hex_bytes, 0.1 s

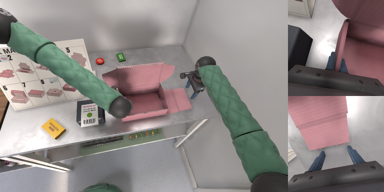R 310 654 466, 0 100 0, -20 0 98, 71. L -85 661 357, -11 87 48, 98 0 21, 9. Base. Camera 689, 5 84 55, 100 -6 0

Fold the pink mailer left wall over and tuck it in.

8008048118008008005BE7FB80180A800800800EE6800800800
